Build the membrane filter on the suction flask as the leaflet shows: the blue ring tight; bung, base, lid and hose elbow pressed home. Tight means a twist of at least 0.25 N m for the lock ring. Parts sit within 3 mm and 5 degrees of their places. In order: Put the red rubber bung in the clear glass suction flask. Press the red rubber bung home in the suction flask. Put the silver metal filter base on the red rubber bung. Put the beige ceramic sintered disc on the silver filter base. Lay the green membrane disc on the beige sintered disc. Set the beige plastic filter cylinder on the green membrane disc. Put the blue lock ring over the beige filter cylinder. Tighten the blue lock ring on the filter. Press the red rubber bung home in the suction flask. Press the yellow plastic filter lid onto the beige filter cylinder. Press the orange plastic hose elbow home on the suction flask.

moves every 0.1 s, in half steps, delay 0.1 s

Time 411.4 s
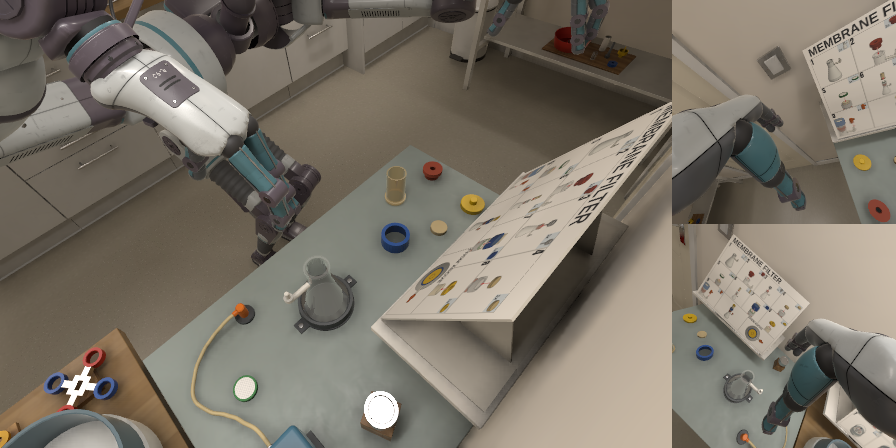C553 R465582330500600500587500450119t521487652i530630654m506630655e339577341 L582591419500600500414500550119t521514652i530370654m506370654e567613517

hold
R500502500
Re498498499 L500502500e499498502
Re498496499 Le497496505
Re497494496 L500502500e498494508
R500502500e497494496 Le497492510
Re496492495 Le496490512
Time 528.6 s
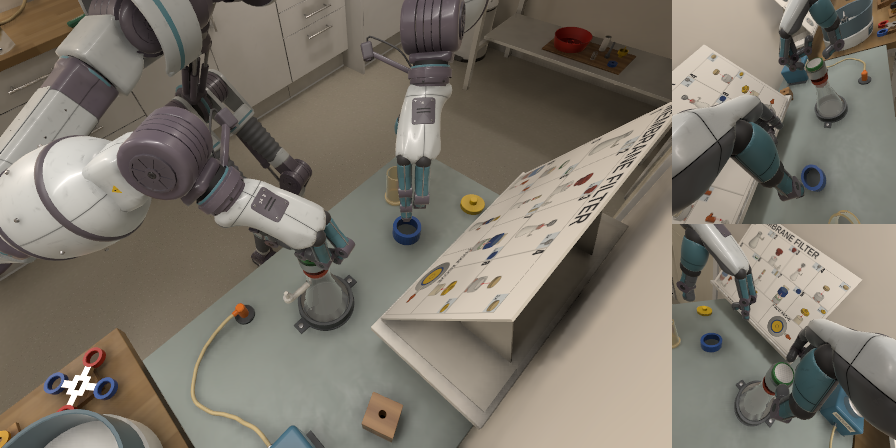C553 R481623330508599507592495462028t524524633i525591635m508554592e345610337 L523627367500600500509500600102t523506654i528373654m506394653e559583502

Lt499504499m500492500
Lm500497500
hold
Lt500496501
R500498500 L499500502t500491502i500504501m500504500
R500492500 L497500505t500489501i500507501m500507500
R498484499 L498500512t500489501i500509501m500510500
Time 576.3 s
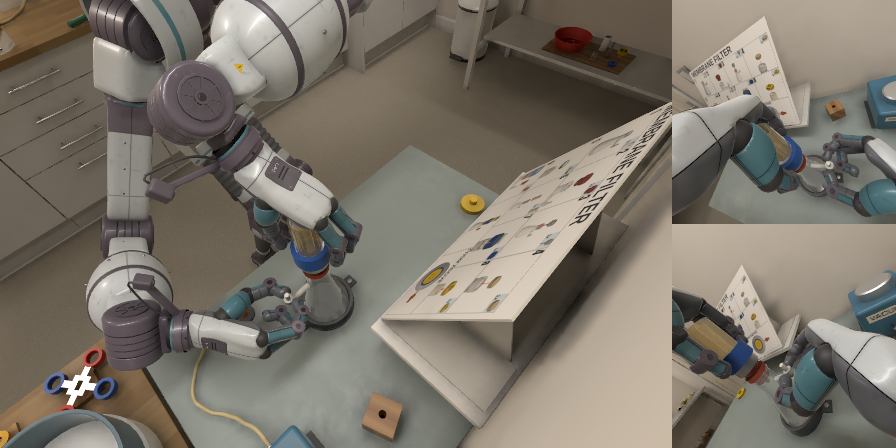C553 R472642322569526568570499429002t524542633i526575636m509554593e354681384 L481618330500600499404500528072t522488653i530396654m506396655e511559439

hold
L500502500t500494500i500504500m500504500
Ri500499500 L500504500t500491500i500507500m500507500
L500506500t500488500i500510500m500510500
Lt500496500i500505500m500505500
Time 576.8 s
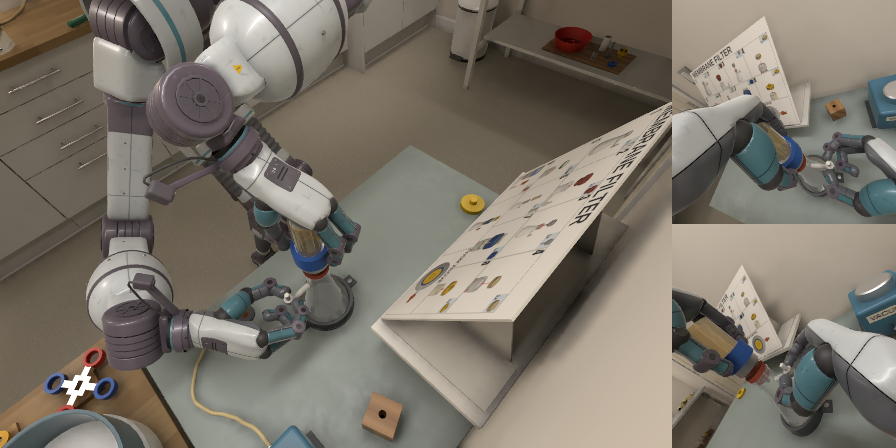C553 R472642322569526568570499429002t524542633i527575635m509554593e354681384 L481619330500600500404500528060t522482653i530402655m506401655e511559439

Lt500497500i500505500m500505500
Rt501500500 Lt500496500m500502500
Lt500488499i500507499m500504499
Lt501482497i500511498m500505498
hold
Lt501481496i499513498m500508498
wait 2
L500500500500506500500i500513498
L500502500500514500500
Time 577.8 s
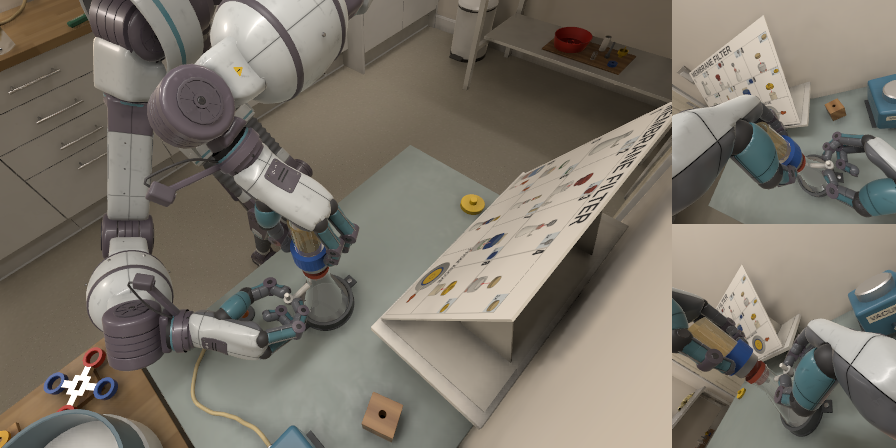C553 R472642322569526568570499429003t524542633i527575635m509554593e354681384 L481619330501600500404501530052t522478653i530406654m505405654e511560439

Rt500501500 L500504500500522500500
L500504500502524501500
L500504500501526503500
L500504500499526502500
L499504502500526500500
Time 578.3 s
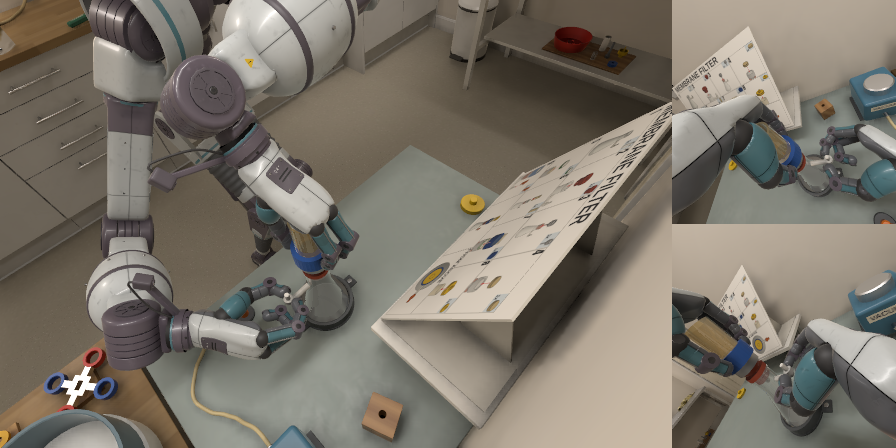C553 R472642322569526568570499429002t524542634i527575635m509554593e354681384 L481619330500600500411500546052t522478653i530406654m505406654e515560442

L499504502500526500500
L498504499499526502500
Rt499501499 L499504502499526502500
L499504502502524501500
L500504500502524501500
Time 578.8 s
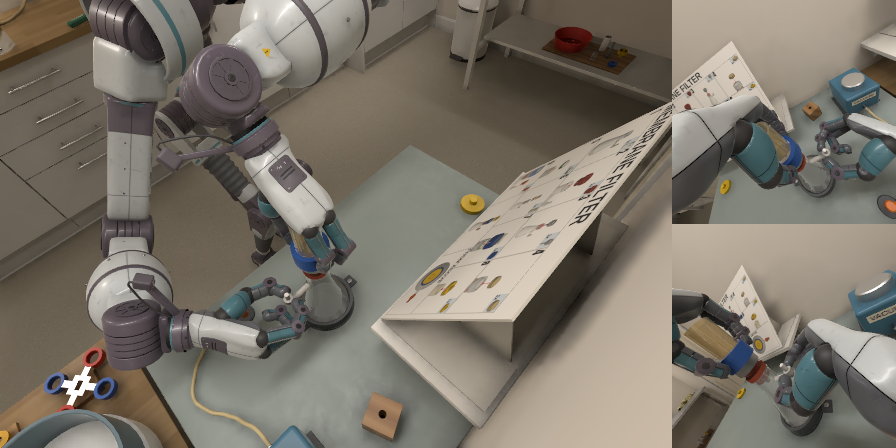C553 R472642322569526568570499429002t524542633i527575635m509554593e354681384 L481619331501600500424501564051t522478653i530406654m505406654e521561446

L498504499500526500500
L499504502499526502500
L499504502499526502500
L499504502501526503500
L499504502502526501500
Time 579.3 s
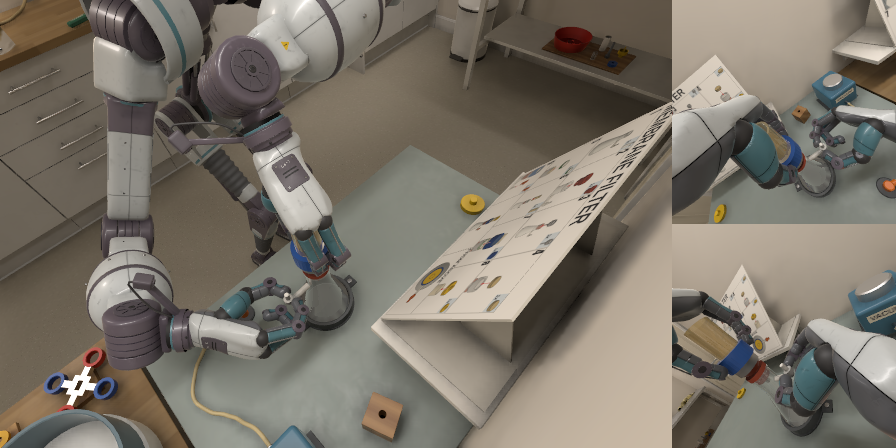C553 R472642322569526568570499429002t524542633i527575635m509554593e354681384 L480619331501600500441500581051t522478653i530406654m505406654e527564451

Rt500501500 L500504500500524500500
L500504500500524500500
L499504502501526503500
Rt501500500 L500504500501526503500
L500504500500526500500
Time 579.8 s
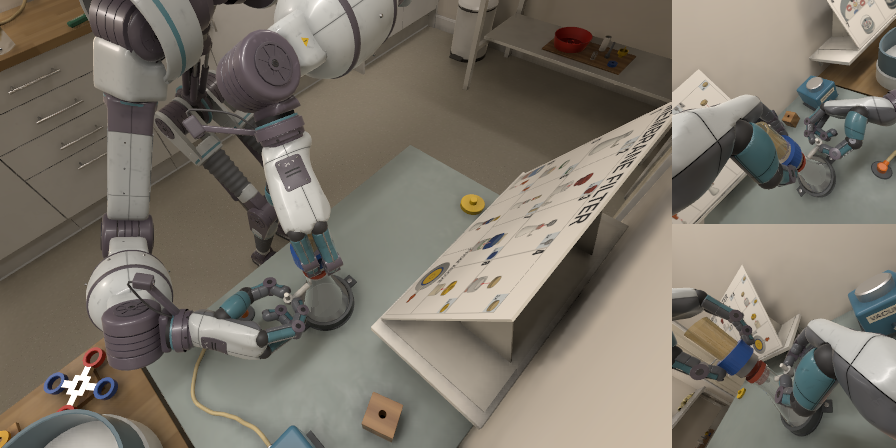C553 R472642322569526568570499429002t524542633i527575635m509554593e354681384 L480619331500600500458500591051t522478653i530406654m505406654e530566453

L499504502500526500500
L499504502502526501500
Rt500501499 L499504502501526503500
L499504502499526502500
L499504502499526502500
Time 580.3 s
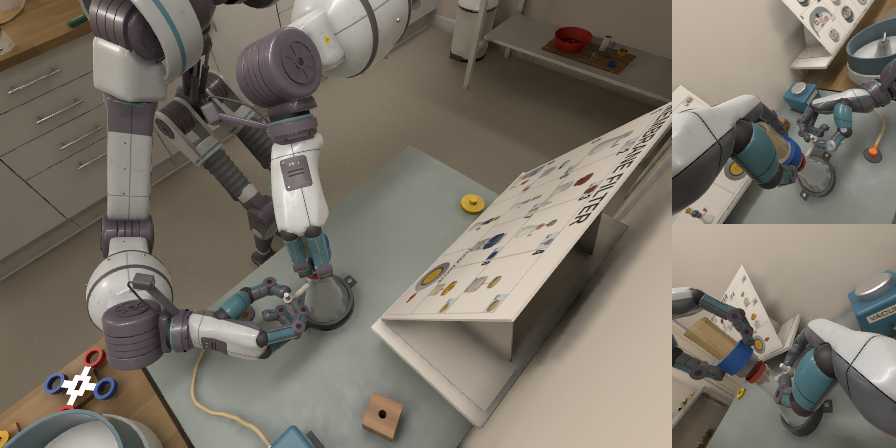C553 R472642322569526568570499429003t524541633i527575635m509554593e354681384 L480619331500600500479500598051t522478653i530406654m505406654e533569456

L499504502502524501500
L500504500502524501500
L500504500502526501500
L500504500500526500500
L501504503500526500500
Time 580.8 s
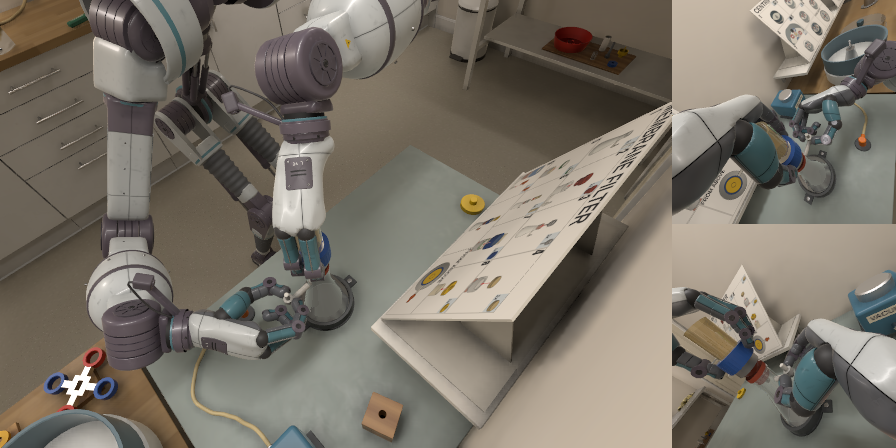C553 R472642322569526568570499429003t524541633i527575635m509554593e354681384 L480619331500600500500500600051t522478653i530406654m505406654e535573458

L499504502502526501500t499481497m501507499
L500506500502526501500
L500504500502524501500
Rt499502500 L502504501502524501500
L500506500502526501500
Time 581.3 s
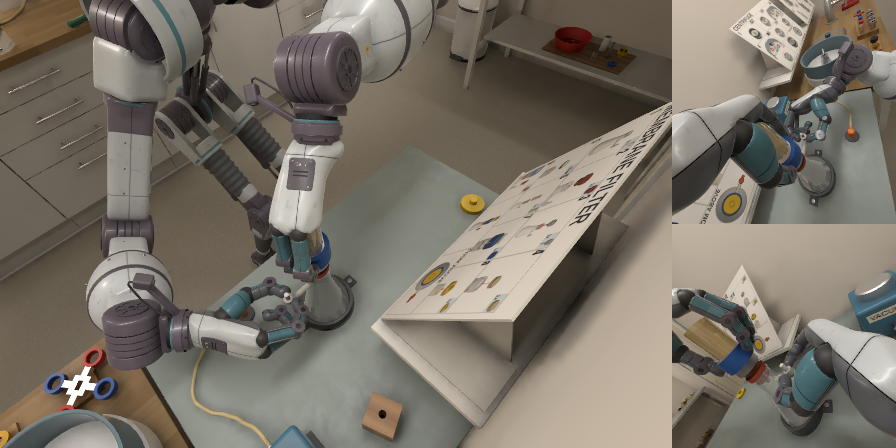C553 R472642322569526568570499429003t524541633i527575635m509554593e354681384 L480619331501600500521500598052t521478653i530407654m506406654e536578459

L500504500500526500500
Rt500501500 L502504501500526500500
L502506501502526501500
L500504500502526501500t501482497i499512498
L500504500502524501500
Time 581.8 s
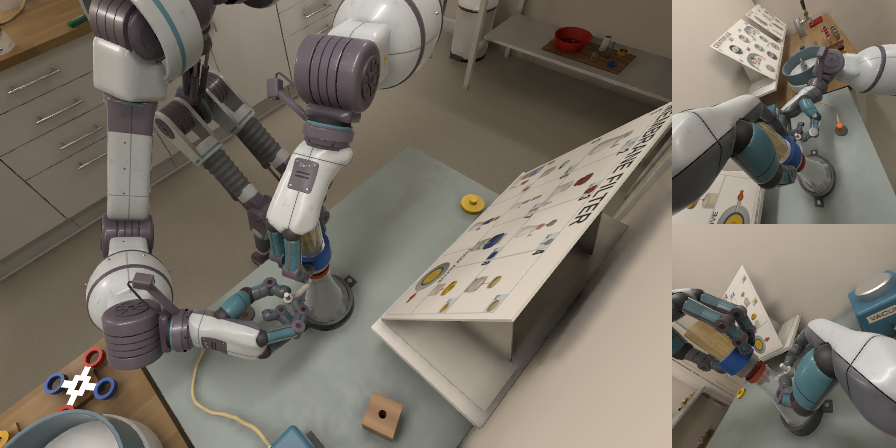C553 R472642322569526568570499429002t524542634i527575635m509554593e354681384 L480619332500600500544500590052t521478653i530407654m506406655e535583458

L502504501502524501500
L502506501502526501500
Rt501501499 L500504500500526500500
L500504500500526500500
L502504501502526501500
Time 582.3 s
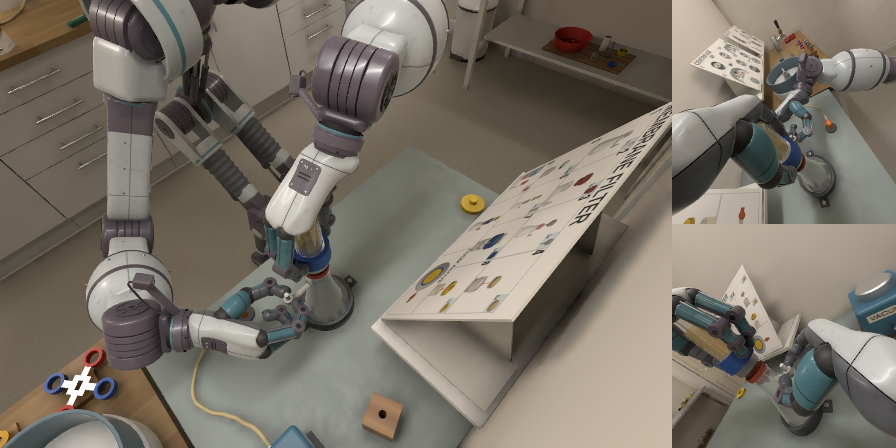C553 R472642322569526568570499429002t524542633i527575635m509554593e354681384 L481619332500600499561500579052t521478653i530407654m506406655e534587456

L502504501502526501500
L500506500503524499500
L500504500501524498500
L500504500500526500500
L502504501502526501500
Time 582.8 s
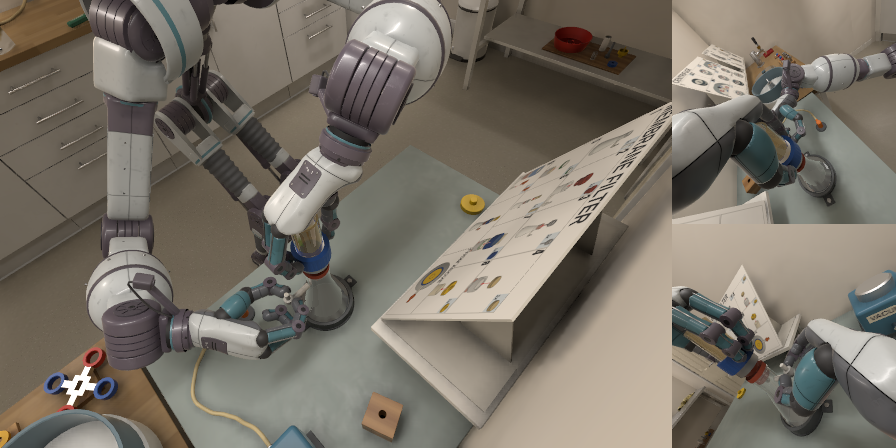C553 R472642322569526568570499429002t524542633i527575635m509554593e354681384 L481619332500600499576500565052t521478653i530407654m506406655e530589452

L502504501503526499500
L500504500503526499500
L500504500500526500500
L500504500500526500500t502482497
Rt499501500 L500504500503526499500
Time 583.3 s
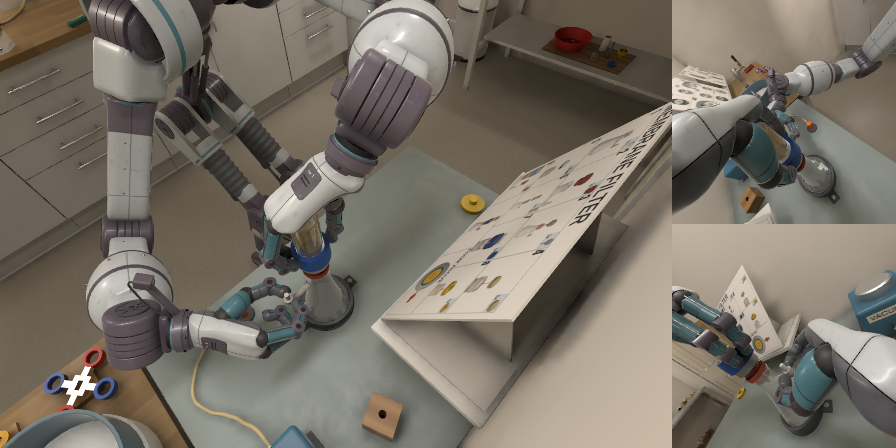C553 R472642322569526568570499429002t524542633i527575635m509554593e354681384 L481619332500600499589501546052t521478653i530407654m506406655e526590448

L500504500503524499500
L500504500503524499500
Rt500501499 L502504501500526500500
L500504500500526500500
L501504498501526498500
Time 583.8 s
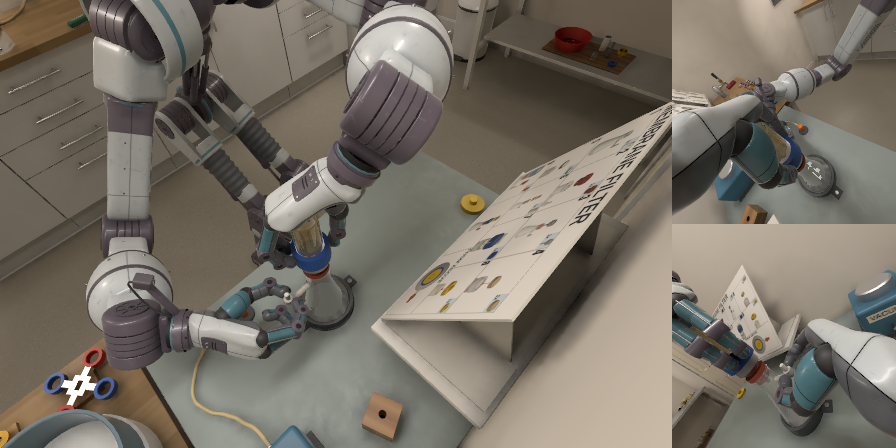C553 R472642322569526568570499429002t524542633i527575635m509554593e354681384 L481619332500600499597501526052t522478653i530407654m506406655e520590443

L501504498503520499500
L500504500
hold
hold
L500500500500500500500
